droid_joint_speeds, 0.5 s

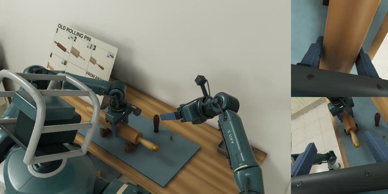R joints 126 68 -103 105 -34 65 147, 426 -178 1188, 13 81 -58, 95 -27 -18, 88. L joints 101 25 -105 91 -81 79 -35, 484 86 929, 1 0 -100, -99 15 -1, 54. Torso joints 368. Base. Camera -371 -533 1957, 67 39 -63, 50 -87 -1

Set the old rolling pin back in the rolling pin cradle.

[0.00, 0.00, 0.00, 0.00, 0.00, 0.00, 0.00, 0.20, -0.02, 0.00, -0.01, 0.00, -0.01, -0.02, 0.01, 0.60, 0.000, 0.000, 0.000, 0.000]
